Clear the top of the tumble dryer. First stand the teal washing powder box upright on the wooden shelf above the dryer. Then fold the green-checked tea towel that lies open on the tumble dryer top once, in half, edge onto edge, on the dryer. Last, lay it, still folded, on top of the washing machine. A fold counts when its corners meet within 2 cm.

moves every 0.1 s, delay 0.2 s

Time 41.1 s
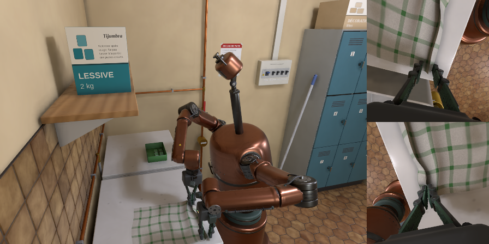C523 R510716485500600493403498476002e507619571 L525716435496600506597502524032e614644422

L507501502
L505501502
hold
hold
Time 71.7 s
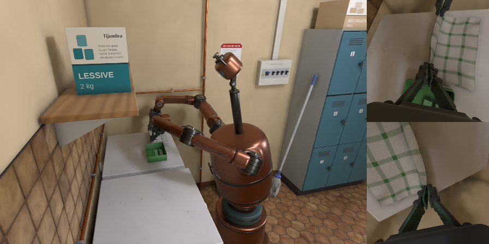C523 R424706698462592507409465478003e535648711 L436707648458581541591536521002e509649545

R486511496 L485512496
R492506497 L492506498
L497502499
L500500499500499501500
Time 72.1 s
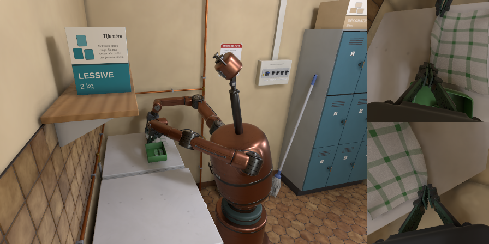C523 R418712696459591507410462479002e530648710 L430712646456580541590538521002e508655547

hold
hold
hold
hold
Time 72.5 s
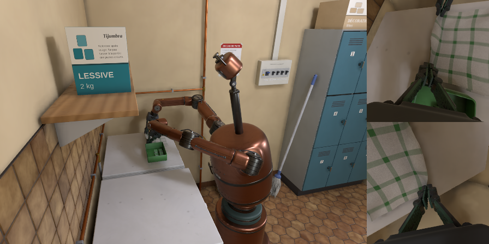C523 R417712696459591507410461479002e530648709 L430712646455580541589539522002e508655547

hold
hold
R501498499 L501498499
hold
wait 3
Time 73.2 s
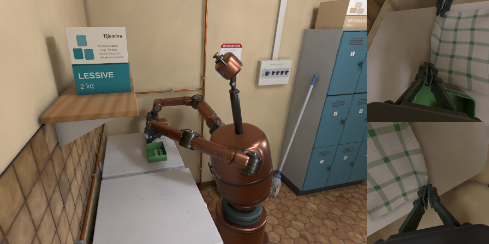C523 R418712696459591507410461479002e530648709 L430712646455580541589539522002e508655547

R500500499500500500512 L500499499500501500512
R499500499499500500517 L498498499500501500517
R493499497 L492498498
R486498496500499500518 L486497497500500500516
R481494495 L481494496
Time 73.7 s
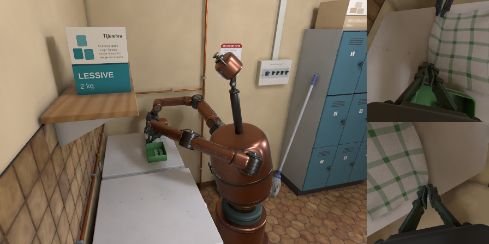C523 R417712696459591506410461479008e530648709 L430712646455580541590539521010e507655546

R480489495500500500508 L480489495500500500506
R486479496 L485479496
R492469497500500500512 L492469497500500500512
R501458499e500492497 L501459499
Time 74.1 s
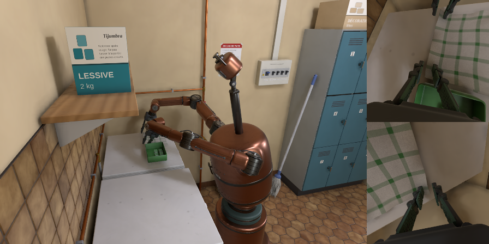C523 R413711695459591506410461478030e525647707 L425710645456580541590539521030e508658550

R509450500501500499514e504490498 L509451500500500499514
R519447500501500497500 L518447500501500497500
R527447499501500496511 L527447499501500496511
R534453498502500495500 L533452497501500495500
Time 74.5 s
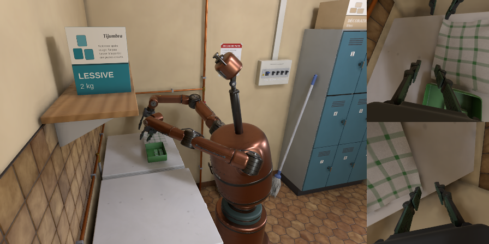C523 R411700694459591506410461478046e524645706 L423700644456580541590538521046e510656553

R537459496502500495506 L538458496501500495506
R534468496501500495500 L534467495501500495500
R528477496501500496500 L528477495
R518487497 L518487496
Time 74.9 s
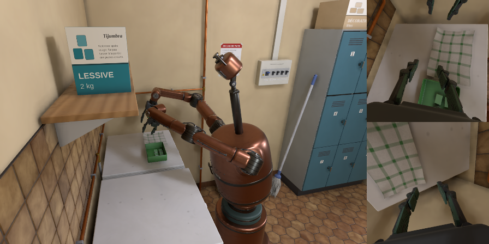C523 R420685694463593507409465478060e528643707 L432685644460582542591534521060e511644549

R510494498
hold
hold
hold
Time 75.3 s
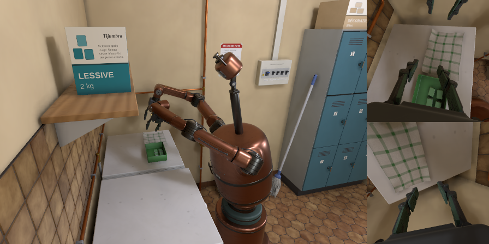C523 R427679693466594508408468477060e530644708 L439679643462582542592532522060e511638543

hold
R507503503500500497496
R514509508500500495488
R524518514500500492500
R532526519500500489483
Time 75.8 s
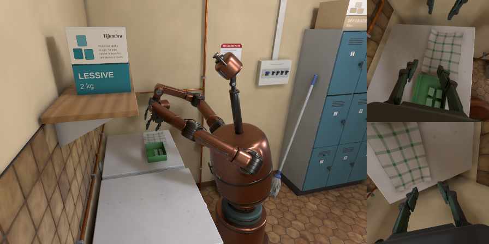C523 R428679693466594508408469477060e530644708 L439679643462583542593531522060e511638543

R536534521500500486500
R537540521500500484490
R533545519500500483500
R528546515500500483492
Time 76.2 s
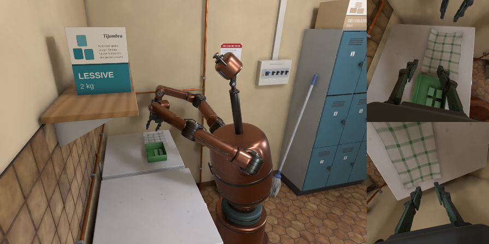C523 R436686699476597508405478477039e534646710 L439679643462583542593531522060e511638543

R520541511500500487500
R514535507500500490500
R509528504
R506524502
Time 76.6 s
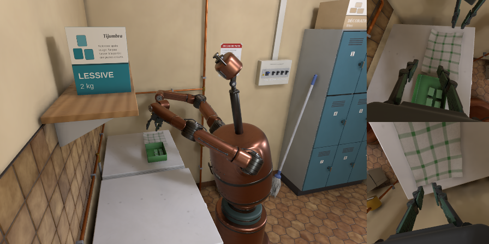C523 R445700704493599508403495477028e534648711 L439679643462583542593531522060e511638543

R504522502
R504522501
R502521501
R502519500
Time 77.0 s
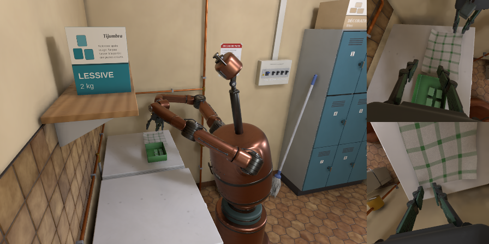C523 R447709705498600508403500477028e534648711 L439679643462583542593531522060e511638543

R501513500
hold
hold
hold
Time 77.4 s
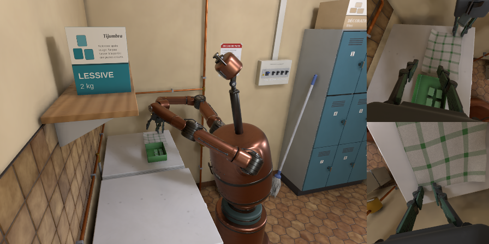C523 R447715706498600508403500477028e535649712 L439679643462583542593531522060e511638543

hold
R501493500
R501485500501499501500
R500475500
R499467499501499502511
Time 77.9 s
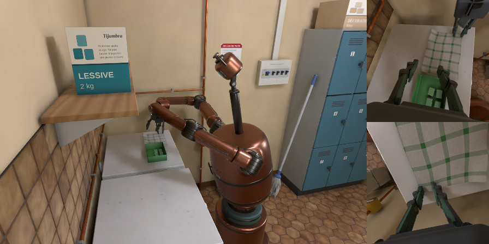C523 R448715706498600508403500477028e535649712 L439679643462583542593531522060e511638543

R497458498501500504500
R494451496501500506520
R489446493501500508500
R484444489502500509514
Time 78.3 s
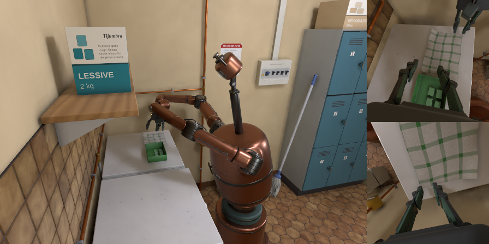C523 R447707706496600509403498476034e536649712 L439679643462583542593531522060e511638543

R479447486502500509500
R477452485502501509508
R480462487502501507500
R484471489501500506500
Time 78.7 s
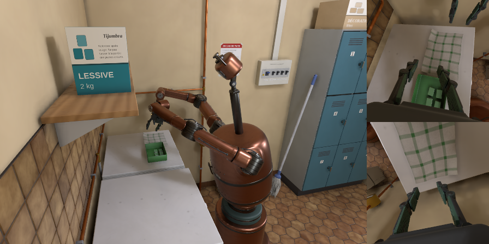C523 R443690703487599510403489476056e535647711 L439679643462583542593531522060e511638543

R490482493
hold
hold
hold
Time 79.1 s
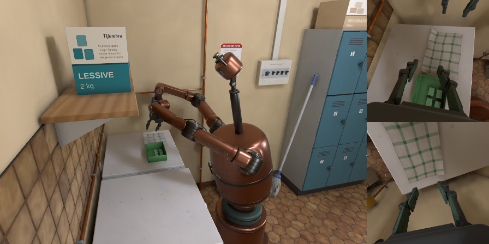C523 R437680699480597511404483476060e531645709 L439679643462583542593531522060e511638543

hold
hold
hold
hold
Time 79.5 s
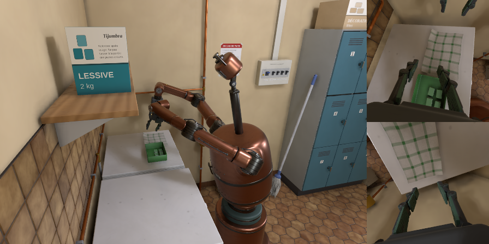C523 R437679699479597511404482476060e531644708 L439679643462583542593531522060e511638543

hold
hold
hold
hold
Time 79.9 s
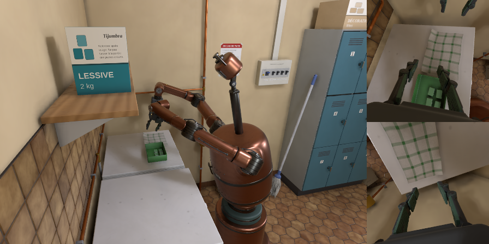C523 R437679699479597511404482476060e531644708 L439679643462583542593531522060e511638543

done
